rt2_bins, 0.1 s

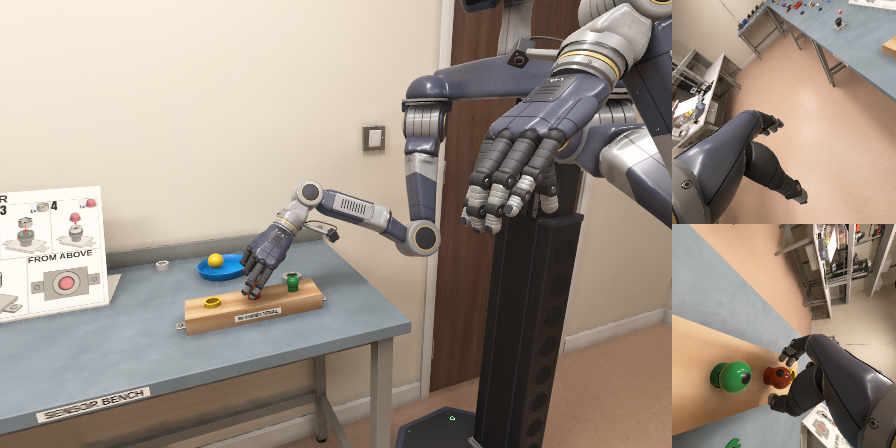R 571 -166 67, 46 -31 -84, 56 83 0, 52, tips 15 13 124, 24 80 125, 7 80 125, -10 40 66, -21 39 60. L 395 337 334, 0 0 -100, -100 0 0, 96, tips 15 12 123, 21 -106 124, 4 -106 125, -13 -107 122, -28 -104 102. Base. Camera 737 610 439, -41 -86 -29, -90 43 -2

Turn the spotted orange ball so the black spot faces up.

0 128 128 128 128 128 128 118 128 128 128 128 128 128 128 128 128 128 128 128 128 128 128 128 128 128 128 128 128 0 128 128 128 128 128 128 128 128 128 128 128 128 128 128 128 128 128 128
